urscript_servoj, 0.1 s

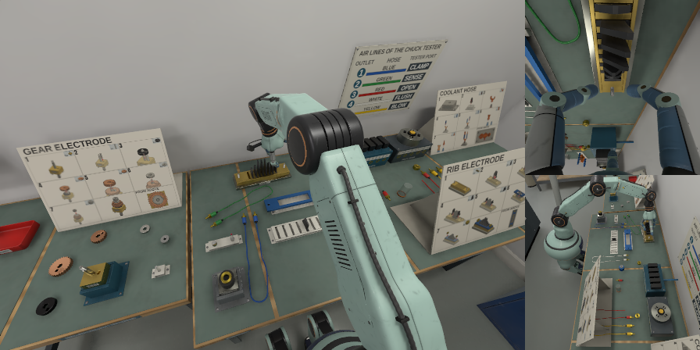R joints 1 43 61 -18 66 37, 625 -76 96, 3 -28 -96, 86 -49 17, 102, tips 0 -32 146, 27 16 147, -98 57 127. Torso joints 222. Base. Camera 52 185 650, 66 -22 -72, -32 -95 0
servoj([0.0097, 0.7492, 1.0585, -0.3092, 1.1476, 0.6520])
rq_move(72)
set_thumb([0.000, -0.032, 0.146])
set_index([0.027, 0.016, 0.147])
set_middle([-0.098, 0.057, 0.127])
set_torso([0.222])
set_base([0.000, 0.000, 0.0000])

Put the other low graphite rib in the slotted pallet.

servoj([0.0062, 0.5745, 1.3262, -0.3653, 0.9565, 0.7514])
rq_move(71)
set_thumb([0.000, -0.033, 0.146])
set_index([0.028, 0.016, 0.147])
set_base([0.000, 0.000, -0.0003])
